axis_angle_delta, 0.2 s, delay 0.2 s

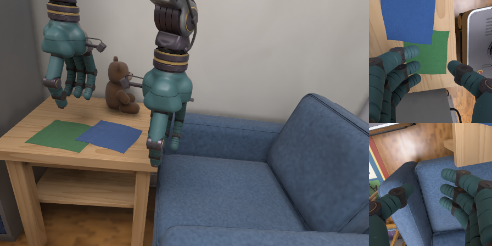R 537 340 742, 0 -1 -100, 18 98 -1, 59, tips 0 -53 232, 37 35 235, 0 35 235, -37 35 235. L 222 539 785, 1 0 -100, -19 -98 0, 62, tips 0 54 232, 37 -36 235, 0 -36 235, -37 -36 235. Camera 517 -210 1128, 12 87 -47, 99 -5 15

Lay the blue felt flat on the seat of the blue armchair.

right position: -3.1 5.9 -1.9; rotation: 0.26 0.02 -0.96 2.1; gripper: 4.5; thumb: 0.0 1.0 0.0; index: 0.0 -0.3 0.0; middle: 0.0 -0.3 0.0; ring: 0.0 -0.3 0.0
left position: -2.8 0.4 -2.7; rotation: 0.13 -0.09 -0.99 1.8; gripper: 4.5; thumb: 0.0 -1.4 0.0; index: 0.0 0.3 0.0; middle: 0.0 0.3 0.0; ring: 0.0 0.3 0.0
